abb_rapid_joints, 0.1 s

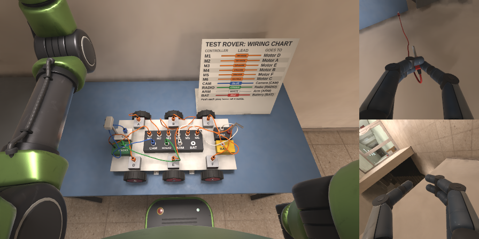R joints 89 15 118 -12 -34 -145, 108 -861 1210, 20 -87 -44, 39 49 -78, 26, tips 0 -22 146, 12 21 147, -12 21 147. L joints 6 79 105 131 102 23, 621 401 1590, 61 38 -70, 16 80 57, 0, tips 0 10 145, 12 1 143, -12 -13 146. Torso joints 658. Base. Head -1 60. Camera 100 -2 1647, 50 -1 -87, -3 -100 0
T_ROB_R: MoveAbsJ [89.0,15.1,117.9,-11.7,-34.0,-144.9], vmax, fine, tool0;
T_ROB_R: g_MoveTo 26.2;
T_ROB_R: Set_thumb [0.0,-22.4,145.8];
T_ROB_R: Set_index [11.5,20.6,146.6];
T_ROB_R: Set_middle [-11.5,21.1,146.6];
T_ROB_L: MoveAbsJ [5.8,78.6,104.9,130.5,102.0,23.0], vmax, fine, tool0;
T_ROB_L: g_MoveTo 0.0;
T_ROB_L: Set_thumb [0.0,9.7,144.9];
T_ROB_L: Set_index [11.5,1.2,143.3];
T_ROB_L: Set_middle [-11.5,-13.4,146.1];
Set_torso [658.2];
Set_base [0.0,0.0,0.0];
Set_head [-1.5,60.0];

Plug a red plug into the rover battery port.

T_ROB_R: MoveAbsJ [88.8,15.0,118.1,-11.9,-34.1,-144.8], vmax, fine, tool0;
T_ROB_R: g_MoveTo 26.4;
T_ROB_R: Set_thumb [0.0,-22.4,145.9];
T_ROB_R: Set_index [11.5,20.7,146.5];
T_ROB_R: Set_middle [-11.5,21.4,146.6];
T_ROB_L: MoveAbsJ [5.9,78.5,104.8,130.7,101.9,23.3], vmax, fine, tool0;
T_ROB_L: Set_thumb [0.0,1.6,141.7];
T_ROB_L: Set_index [11.5,2.6,142.5];
T_ROB_L: Set_middle [-11.5,1.2,139.5];
Set_base [-29.7,-48.0,-0.2];
